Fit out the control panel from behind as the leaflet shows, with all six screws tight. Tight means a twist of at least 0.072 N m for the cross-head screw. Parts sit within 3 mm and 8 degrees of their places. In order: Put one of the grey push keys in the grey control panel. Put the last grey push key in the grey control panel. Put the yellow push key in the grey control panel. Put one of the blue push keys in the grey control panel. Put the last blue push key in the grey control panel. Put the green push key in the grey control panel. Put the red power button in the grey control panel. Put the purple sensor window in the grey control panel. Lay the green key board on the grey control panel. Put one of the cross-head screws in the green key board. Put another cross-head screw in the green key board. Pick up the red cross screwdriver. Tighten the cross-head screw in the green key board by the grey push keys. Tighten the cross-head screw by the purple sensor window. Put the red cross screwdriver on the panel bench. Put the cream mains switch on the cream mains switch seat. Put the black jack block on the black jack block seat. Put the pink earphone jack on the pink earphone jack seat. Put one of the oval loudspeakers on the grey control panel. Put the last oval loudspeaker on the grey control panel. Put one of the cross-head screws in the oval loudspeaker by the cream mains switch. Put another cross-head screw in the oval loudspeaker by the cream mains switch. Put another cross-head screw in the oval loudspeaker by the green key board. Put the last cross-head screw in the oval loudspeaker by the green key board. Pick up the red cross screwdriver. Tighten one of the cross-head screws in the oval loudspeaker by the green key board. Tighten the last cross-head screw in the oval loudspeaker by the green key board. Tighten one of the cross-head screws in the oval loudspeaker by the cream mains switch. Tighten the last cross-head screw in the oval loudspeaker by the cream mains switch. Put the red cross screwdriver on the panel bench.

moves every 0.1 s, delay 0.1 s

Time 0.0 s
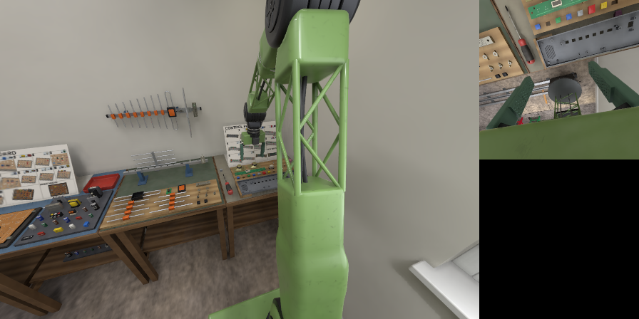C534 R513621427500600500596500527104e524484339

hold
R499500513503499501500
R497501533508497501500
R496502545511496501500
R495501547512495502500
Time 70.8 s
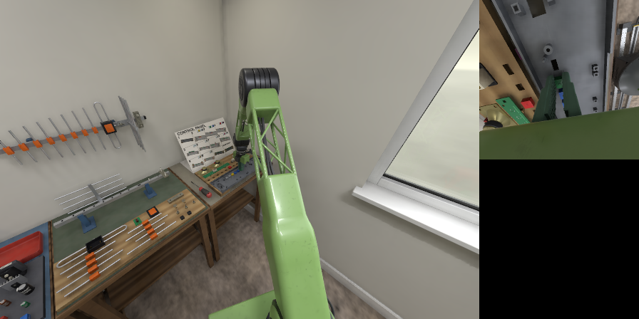C534 R499678469500600500570500429013e512527395

hold
R500501500500500500514
R500500500500500500507
hold
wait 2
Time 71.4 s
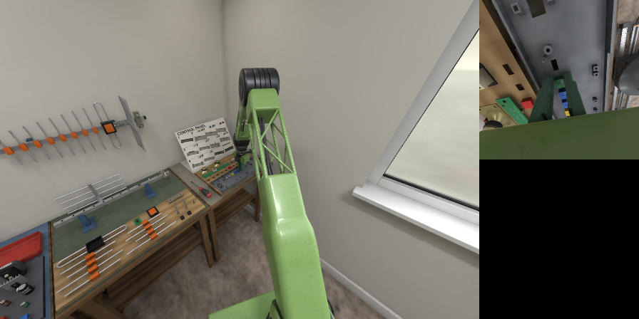C534 R499678469500600500570500429020e512527395

hold
R500494500
R499488500
R498484499
R496485500500501500500
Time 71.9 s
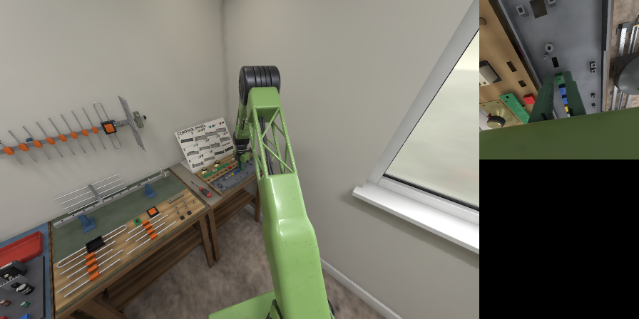C534 R499673469500600500570500429020e512524393

R495491501500508500500
R493498502500515500504
R492500503500518500500
R492499503500518500500
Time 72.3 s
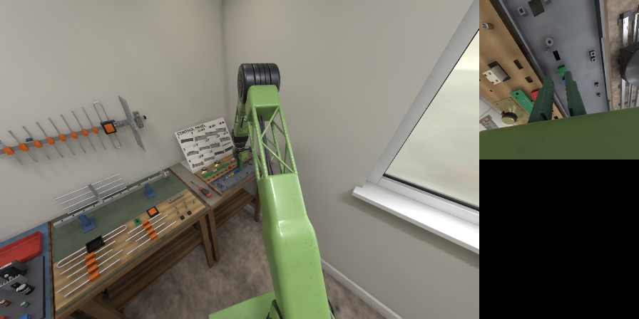C534 R496671470500600500555500417024e510524392

R493500503500518500500
R493501503500518500500
R493500502500518500500
R493499502500518500500
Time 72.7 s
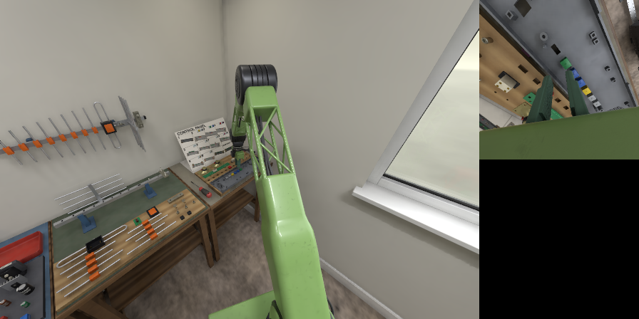C534 R493671471500600500534500406024e509524392

R493499502500518500500
R493500502500518500500
R492500502500518500500
R492500503500518500500
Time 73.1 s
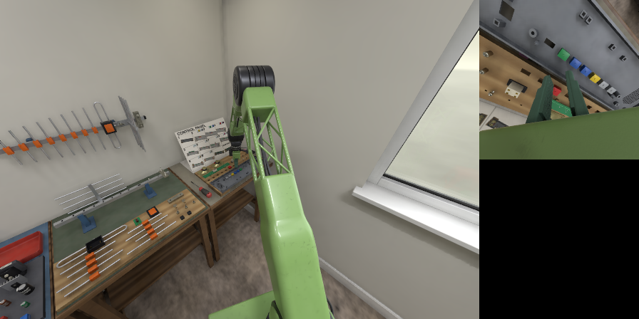C534 R490671472500600500502500400024e506525393

R493500503500519500500
R493500502501519500504
R492499502501518500500
R492499502500518500500
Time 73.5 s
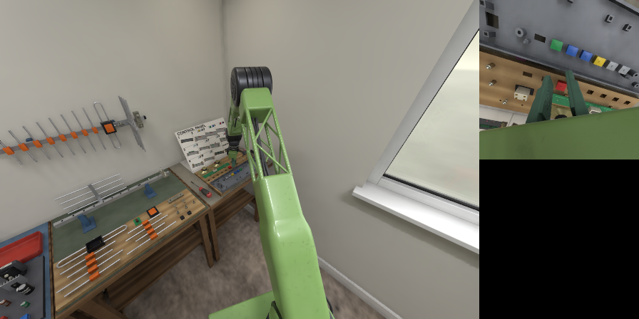C534 R486670473500600500474500404028e504526393

R493500502500518500500
R493500503500518500500
R493500503500518500500
R493500502500518500500
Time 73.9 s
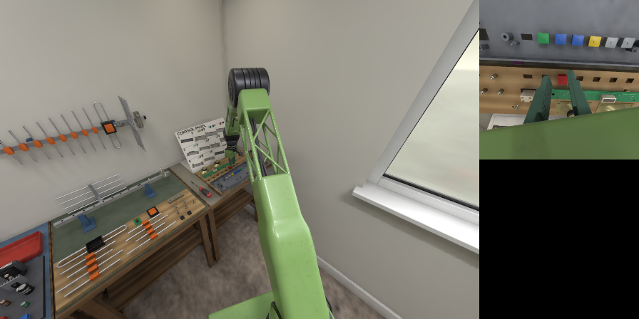C534 R484670474500600500451500413028e503527393

R492500502500518500503
R493501502500517500500
R495505501500510500500
R498508501500503500496
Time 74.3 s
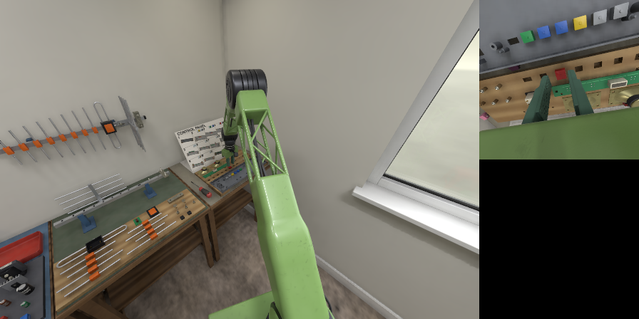C534 R480671475500600500430500429031e501528394

R498511501
R498511500
R499509500
R500507500
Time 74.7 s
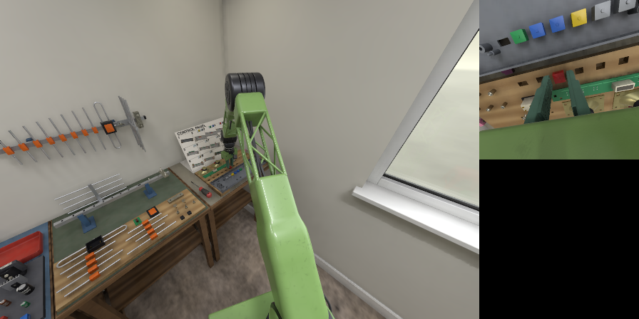C534 R480676475500600500429500429027e500531396

R500507500
R500506500
R500504500
hold
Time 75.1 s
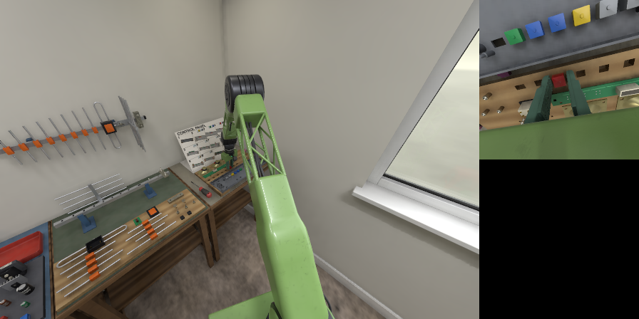C534 R480678475500600500429500429027e499532397

hold
R500500500500500500486
hold
hold
hold
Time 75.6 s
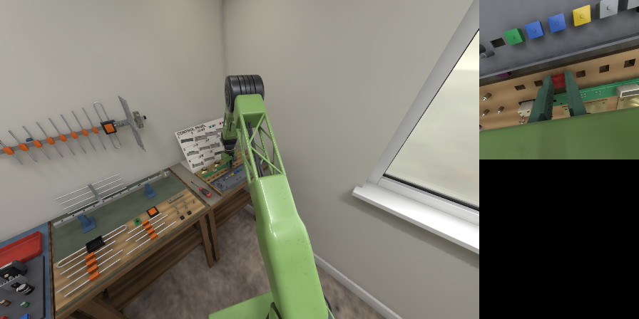C534 R479678475500600500429500429019e499532397

hold
R500500500500500500492
hold
hold
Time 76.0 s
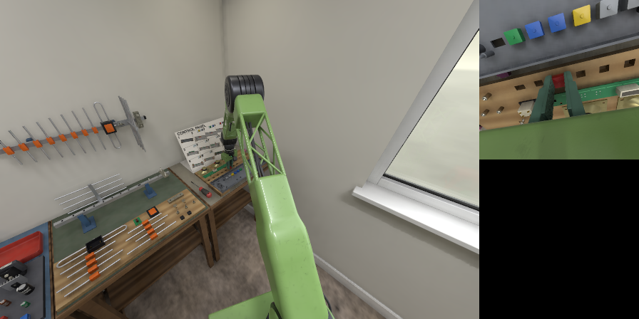C534 R479678475500600500429500429019e499532397

R500495500
R501489500
R504481501
R509477503
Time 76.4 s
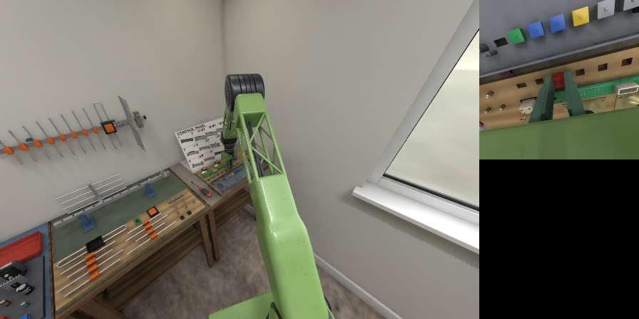C534 R480675475500600500429500429019e501530395

R521482506
R532493509
R537500511
R537500511
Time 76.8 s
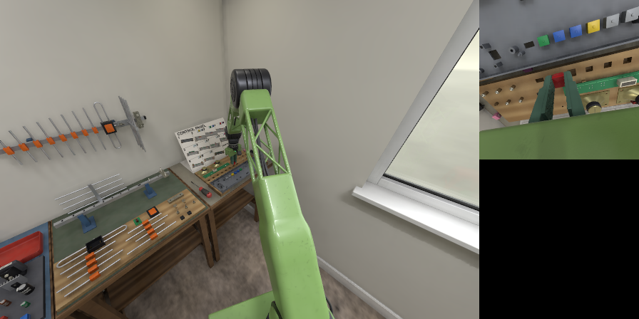C534 R491669478500600500429500429019e509528395

R537500511
R536500511
R537500511
R535501510
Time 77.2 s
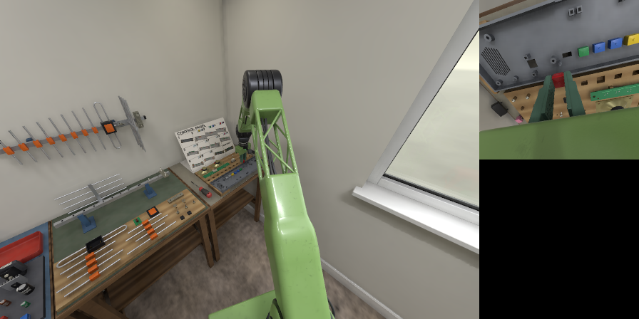C534 R507669483500600500429500429019e519529398

R523506507
R510511503
R504514501
R503513501
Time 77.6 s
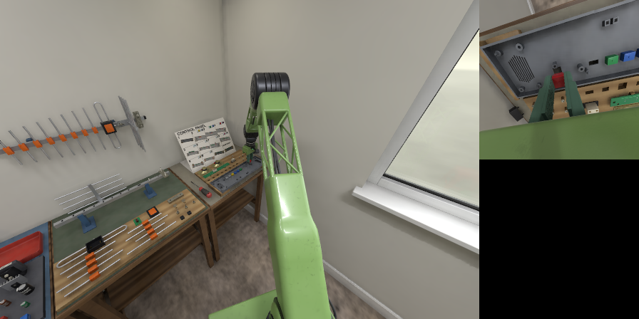C534 R516672485500600500429500429019e523532400

R502508501
hold
hold
hold
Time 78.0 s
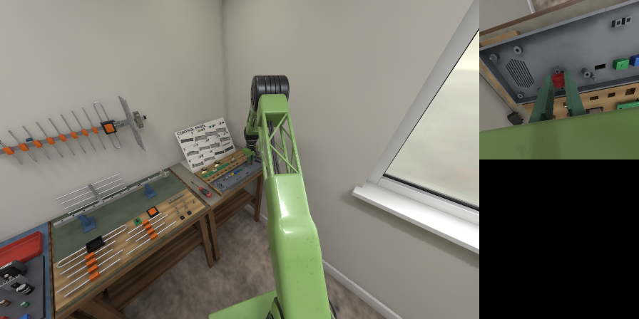C534 R517675486500600500429500429019e523533401

hold
R499501500
R499502500500500501500
R499502500
R500501500
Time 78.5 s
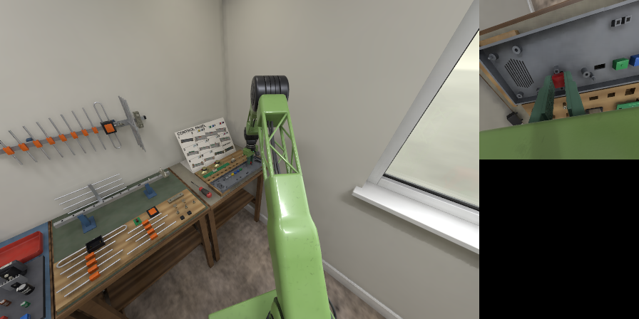C534 R516676486500600500429500429019e523533402

R500502500
hold
R500502500
R500502500
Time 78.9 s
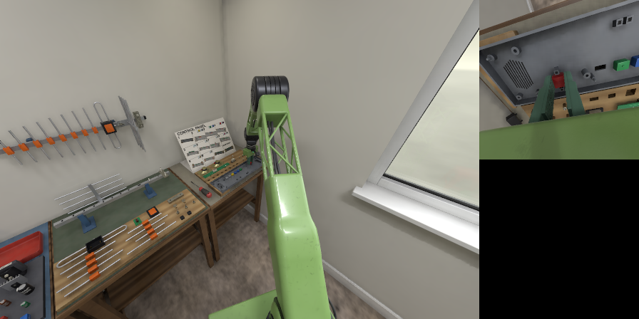C534 R516676486500600500429500429019e523534402

R500502500
R500502500
hold
R500501500
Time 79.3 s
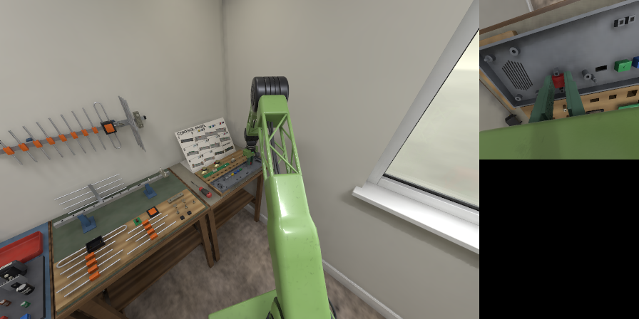C534 R516677486499600500429500429019e523534402

R500501500
hold
hold
R500499500500500500514
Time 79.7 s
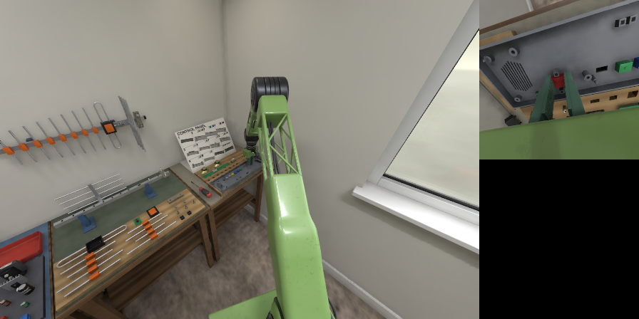C534 R516678486499600500429500429019e523534402

R500499500500500500507
hold
hold
hold
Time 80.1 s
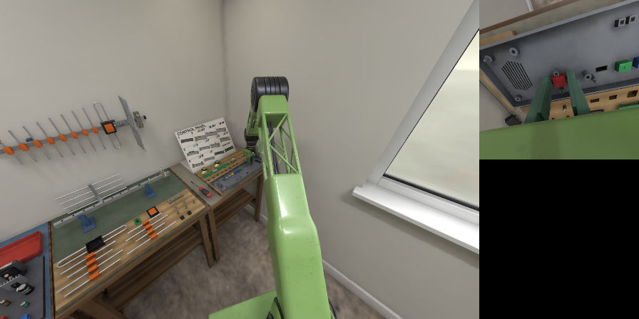C534 R516677486499600500429500429026e523534402

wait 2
R500494500
R500488500
R498485500
R495487501501500501500
